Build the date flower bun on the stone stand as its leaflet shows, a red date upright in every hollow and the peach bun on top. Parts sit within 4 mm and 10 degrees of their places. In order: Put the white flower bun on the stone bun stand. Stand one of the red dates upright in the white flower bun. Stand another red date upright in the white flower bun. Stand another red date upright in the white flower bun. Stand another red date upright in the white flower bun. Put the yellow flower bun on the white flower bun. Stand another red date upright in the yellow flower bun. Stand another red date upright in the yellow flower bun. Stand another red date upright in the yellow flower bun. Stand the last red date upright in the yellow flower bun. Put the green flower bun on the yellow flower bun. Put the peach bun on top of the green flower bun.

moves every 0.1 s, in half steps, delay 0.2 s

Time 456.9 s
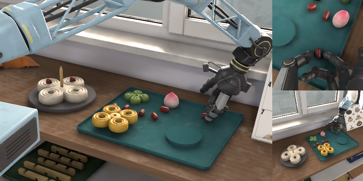C526 R565675576460591506513500599029t500476676i530624657m500528678r470475619e508554519

Rt500503501m500498501
hold
Rt500504500m500498500
Rt500505500m500498501
Rt500506499m500498500
Rt500507498m500497500
Rt500509497m500496500
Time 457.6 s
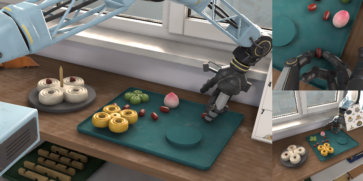C526 R565674576460591505514500599022t500479678i530624657m500525680r470475619e507554519

Rt500509497
Rt500509497m500497500
Rt500508496m500496499
Rt500508496m500501499
hold
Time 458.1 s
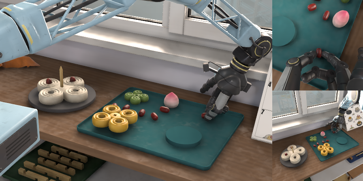C526 R565674576460591506514500599014t500486676i530624657m500523681r470475619e508554519

Rt500506498
Rt500503500
Rm500497500
Rt500502501
hold
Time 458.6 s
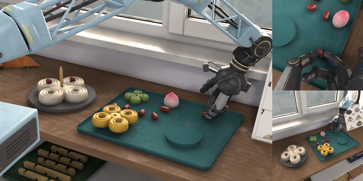C526 R565675576460591506513500599014t500489675i530624657m500527680r470475619e508554519

Rt500498500m500498500
Rt500498499
Rt500498499m500499500
Rt500499499
Rt500500499
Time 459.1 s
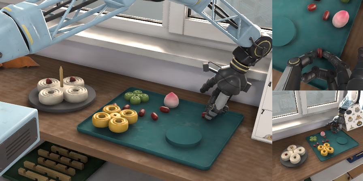C526 R565674576460591506514499599016t500487676i530624657m500526680r470475619e508554519

Rt500502499m500500499
Rt500503500
Rt500504500
hold
Rt500503500
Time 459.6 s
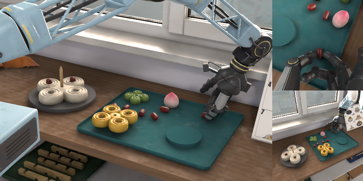C526 R565675576460591506514500599016t500487675i530624657m500526680r470475619e508554519

hold
R500498500t500501501m500500499
Rt500500501
R500498500t500499500
R500498500t500498499
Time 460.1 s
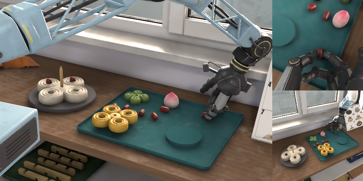C526 R565675576460591506513500599016t500488676i530624657m500527680r470475619e507554519

hold
Rt500498499
Rt500500499m500501500
Rt500501500m500497500
Rm500498500
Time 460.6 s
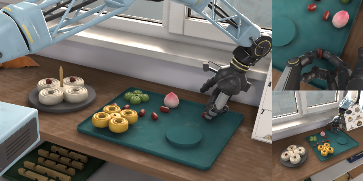C526 R565674576460591506514500599018t500486676i530624657m500527679r470475619e507554519

hold
Rm500498500
Rm500498501
hold
Rt500501500
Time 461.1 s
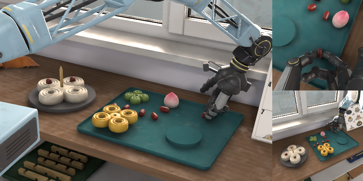C526 R565674576460591506514500599015t500487676i530624657m500525679r470475619e507554519

Rm500498501
Rt500502500
hold
hold
hold
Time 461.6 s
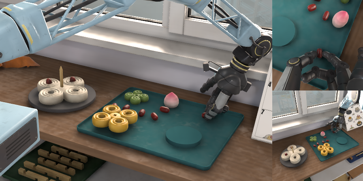C526 R565674576460591506514500599014t500487676i530624657m500525681r470475619e507554519

Rm500496499
Rt500500499m500495499
Rt500499499
hold
Rt500499499
Rt500500499
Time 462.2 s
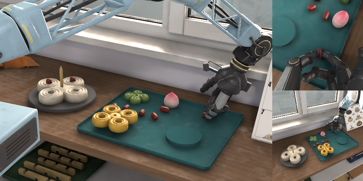C526 R565674576460591506514500599014t500487676i530624657m500524681r470475619e507554519

hold
hold
hold
R500498500
R500496500
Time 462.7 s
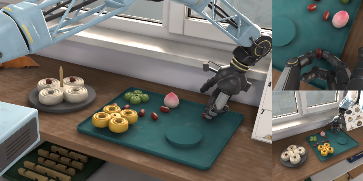C526 R565674576460591506514500599014t500486675i530624657m500523681r470475619e507554519

R502492501t500502501
R502488501t500503500m500497499
R500486500t500503500
R500484500t500504500m500496499
R498482499
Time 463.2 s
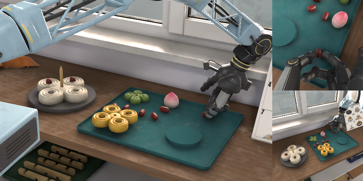C526 R565673576460591506514500599014t500486676i530624657m500523681r470475619e507553519

R498482499
R496484499
R497484497
R497486497
R497488497
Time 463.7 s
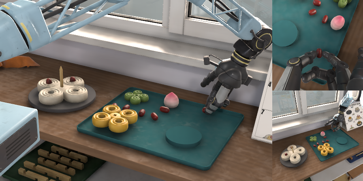C526 R565668576460591506514500599013t500487677i530624657m500523681r470475619e507550518

R496492499
R498494499
hold
hold
hold
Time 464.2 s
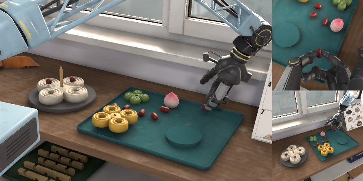C526 R564666576460591506514500599013t500487677i530624657m500523681r470475619e506547518

R494492500
R485482501499500496500
R472468503499498491500
R459458503498498489500
R447450505499498485500
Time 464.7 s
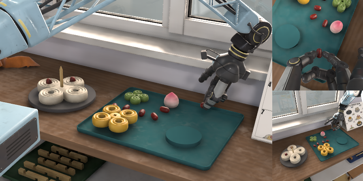C526 R562663576462592505513500599013t500487677i530624657m500523681r470475619e504544518

R439446505498498482500
R428450507496496480500
R423462510497494478500e406414517
R418476510498494476500
R414484511496494475500
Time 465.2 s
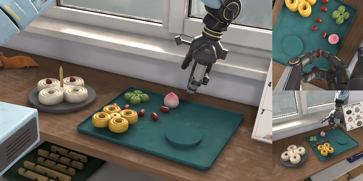C526 R546651577477597503511499599013t500487677i530624657m500523681r470475619e487520519

R413490508496492475500
R415490509498492474500
R414492511498492474500
R414492511498492474500
R416494512498492474500e405466506
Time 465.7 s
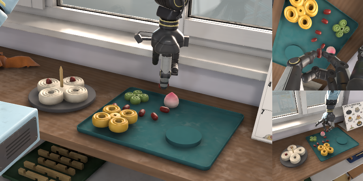C526 R524647580500600501504499600013t500487677i530624657m500523681r470475619e462502522

R416496510499490472500e415470501
R416496510500490475500e418474500
R418498512500490475500e413480502
R425498510500492477500e411488506
R431498510501492477500e413494508
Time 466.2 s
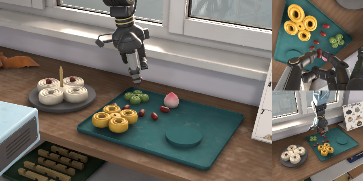C526 R502646583523597502496499600013t500487677i530624657m500523681r470475619e438493523

R435498510501492479500e413498508
R438498508500492481500e410504510
R442500510502492482500e408508509
R442500510503494480500e406512508
R442500508503494480500e404516508
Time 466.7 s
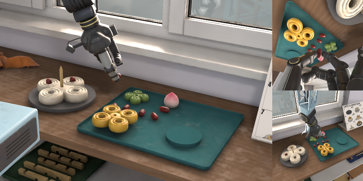C526 R484645585541591506488499599013t500487677i530624657m500523681r470475619e415491525

R442500508502492482500e401518506
R442502508502492482500e398524503
R444502509505492480500e394528500
R443502506505492480500e394532496
R439500507505492479500e391536492
